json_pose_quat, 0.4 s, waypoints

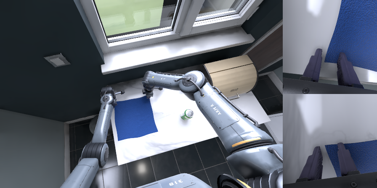R 527 -149 93, 0 0 -100, -100 3 0, 32. L 534 125 93, -1 0 -100, -100 3 1, 32. Base. Head -14 69. Camera 214 -14 979, 35 -9 -93, -25 -97 0
{"right": {"position": [0.527, -0.149, 0.093], "rotation": [0.002, 0.697, -0.717, -0.001], "gripper": 0.032}, "left": {"position": [0.534, 0.125, 0.093], "rotation": [0.001, 0.695, -0.719, -0.003], "gripper": 0.032}, "base": [0.000, 0.000, 0.000], "head": [-0.252, 1.200]}

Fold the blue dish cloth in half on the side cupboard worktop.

{"right": {"position": [0.522, -0.149, 0.090], "rotation": [0.000, 0.697, -0.717, 0.003], "gripper": 0.017}, "left": {"position": [0.529, 0.125, 0.090], "rotation": [-0.001, 0.695, -0.719, 0.001], "gripper": 0.018}}
